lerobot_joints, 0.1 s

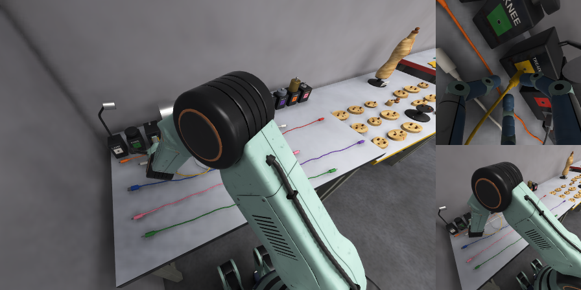R joints -29 31 109 47 -35 29, 592 245 35, 84 5 -54, 32 -85 42, 31, tips 0 -21 146, 23 14 147, -19 11 147. Torso joints 165. Base. Camera 53 181 593, 62 -24 -75, -37 -93 0
{"j1.pos": -29.4, "j2.pos": 30.8, "j3.pos": 108.9, "j4.pos": 46.6, "j5.pos": -34.8, "j6.pos": 29.2, "grip.pos": 22, "thumb_x.pos": 0.0, "thumb_y.pos": -21.4, "thumb_z.pos": 146.2, "index_x.pos": 23.3, "index_y.pos": 13.6, "index_z.pos": 146.7, "middle_x.pos": -18.7, "middle_y.pos": 10.8, "middle_z.pos": 146.7, "t1.pos": 164.8, "forward.pos": 0.0, "left.pos": 0.0, "turn_left.pos": 0.0}

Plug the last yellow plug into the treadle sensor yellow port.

{"j1.pos": -29.4, "j2.pos": 30.8, "j3.pos": 108.9, "j4.pos": 46.7, "j5.pos": -34.8, "j6.pos": 29.2, "grip.pos": 12, "thumb_x.pos": 0.0, "thumb_y.pos": -8.4, "thumb_z.pos": 146.2, "index_x.pos": 23.3, "index_y.pos": 13.5, "index_z.pos": 146.6, "middle_x.pos": -9.7, "middle_y.pos": 5.8, "middle_z.pos": 147.7, "t1.pos": 164.8, "forward.pos": 0.0, "left.pos": 0.0, "turn_left.pos": 0.0}
